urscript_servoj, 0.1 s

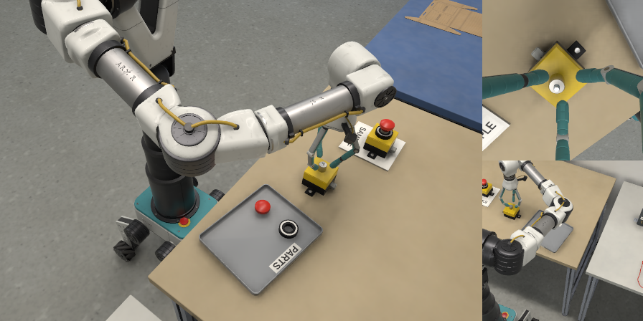R joints 72 14 -75 78 -108 97 47, 527 60 946, -3 0 -100, -97 -24 3, 36, tips 0 -25 198, 21 12 199, -21 12 199. Torso joints 432. Camera 714 -591 1677, -37 55 -75, 82 57 2
servoj([1.2625, 0.2431, -1.3102, 1.3563, -1.8907, 1.6887, 0.8163])
rq_move(202)
set_thumb([0.000, -0.025, 0.198])
set_index([0.021, 0.012, 0.199])
set_middle([-0.021, 0.012, 0.199])
set_torso([0.432])

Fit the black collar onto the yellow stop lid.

servoj([1.2673, 0.3946, -1.2909, 1.4702, -1.8622, 1.7027, 0.7779])
rq_move(169)
set_thumb([0.000, -0.035, 0.199])
set_index([0.031, 0.018, 0.199])
set_middle([-0.031, 0.018, 0.199])
